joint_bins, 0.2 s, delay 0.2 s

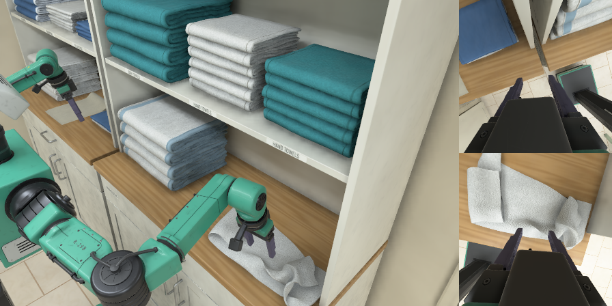R joints 27 87 -19 101 88 -80 4, 468 -461 98, 30 5 -95, 15 -99 0, 56. L joints 101 96 -76 117 99 -98 7, 398 412 184, 24 -7 -97, -26 -97 1, 55. Torso joints 680. Camera -37 -865 810, 58 60 -55, 72 -69 0

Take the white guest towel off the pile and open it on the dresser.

142 102 117 130 110 116 134 177 128 128 128 128 128 128 128 175 128
